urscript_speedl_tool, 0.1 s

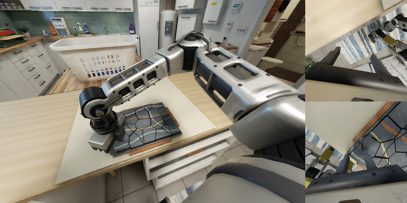R -131 364 181, 0 100 0, 24 0 97, 42. L -419 297 -34, 0 100 1, 93 0 -36, 92. Base. Head -29 40. Camera 412, 0 64 77, 100 0 0

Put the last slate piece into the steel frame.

speedl(in_tool([0.002, 0.001, 0.011, 0.00, 0.00, 0.00]), a=5) # right
rq_move(183) # right
speedl(in_tool([0.000, 0.000, 0.000, 0.00, 0.00, 0.00]), a=5) # left
rq_move(42) # left
set_base([0.000, 0.000, 0.00])
set_head([0.00, 0.00])
